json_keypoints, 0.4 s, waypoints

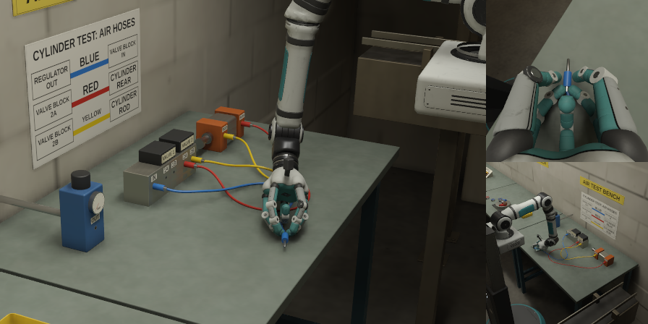R 424 168 17, -27 72 -64, 74 -28 -62, 23, tips 0 -28 146, 27 -9 147, 8 6 145, 12 -17 93, -8 -6 145. Base. Camera -55 1714 826, 33 -87 -37, -93 -37 3
{"arm": {"points": [455.9, 81.9, 94.1, 407.7, 173.7, 30.0, 439.4, 161.8, 3.5], "thumb": [0.0, -28.0, 146.2], "index": [27.1, -8.9, 146.9], "middle": [7.5, 5.9, 144.7], "ring": [12.2, -17.0, 93.3], "little": [-7.7, -5.5, 144.8]}, "base": [0.0, 0.0, 0.000]}

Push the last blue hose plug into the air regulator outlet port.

{"arm": {"points": [462.6, 112.9, 198.1, 448.5, 212.9, 130.1, 473.6, 190.7, 105.0], "thumb": [0.0, -28.1, 146.3], "index": [27.3, -8.8, 146.8], "middle": [-5.8, -5.8, 133.1], "ring": [12.2, -16.9, 93.2], "little": [7.9, 3.5, 132.4]}, "base": [0.1, 0.0, 0.000]}
